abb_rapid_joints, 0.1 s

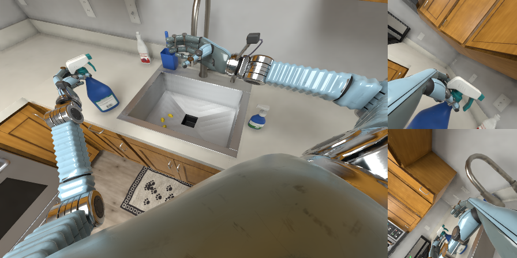R joints 9 78 -20 121 28 7 135, 485 -160 1252, 0 100 0, 100 0 0, 108, tips 16 22 126, 25 155 128, 7 155 128, -11 156 123, -28 154 104. L joints 27 10 5 82 16 -24 72, 721 181 1124, 59 -78 -21, -80 -60 -5, 26, tips 16 -68 127, 25 -111 127, 7 -109 127, -11 -109 122, -28 -108 106. Torso joints 538. Camera 81 -29 1482, 48 -22 -85, -42 -91 0
T_ROB_R: MoveAbsJ [8.6,78.0,-20.4,121.0,28.2,6.7,134.7], vmax, fine, tool0;
T_ROB_R: g_MoveTo 108.0;
T_ROB_R: Set_thumb [16.3,22.3,126.4];
T_ROB_R: Set_index [24.8,155.1,127.6];
T_ROB_R: Set_middle [6.8,155.1,127.6];
T_ROB_R: Set_ring [-11.3,156.4,122.6];
T_ROB_R: Set_little [-27.5,154.1,104.5];
T_ROB_L: MoveAbsJ [27.4,9.8,5.3,81.7,15.9,-23.5,72.2], vmax, fine, tool0;
T_ROB_L: g_MoveTo 25.9;
T_ROB_L: Set_thumb [16.2,-67.9,126.9];
T_ROB_L: Set_index [24.9,-111.4,127.4];
T_ROB_L: Set_middle [6.6,-109.4,127.1];
T_ROB_L: Set_ring [-11.0,-108.7,122.0];
T_ROB_L: Set_little [-27.7,-108.4,106.2];
Set_torso [537.8];

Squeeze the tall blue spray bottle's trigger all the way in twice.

T_ROB_R: Set_thumb [16.5,22.3,125.8];
T_ROB_R: Set_index [24.7,155.6,126.8];
T_ROB_R: Set_middle [7.0,154.6,127.0];
T_ROB_R: Set_little [-27.9,155.7,103.0];
T_ROB_L: MoveAbsJ [27.4,10.0,5.4,81.9,16.0,-23.8,72.2], vmax, fine, tool0;
T_ROB_L: g_MoveTo 10.7;
T_ROB_L: Set_thumb [17.4,-87.7,121.9];
T_ROB_L: Set_index [23.4,-94.0,124.0];
T_ROB_L: Set_middle [6.3,-98.2,124.8];
T_ROB_L: Set_ring [-11.0,-105.2,121.3];
T_ROB_L: Set_little [-27.7,-105.9,106.2];
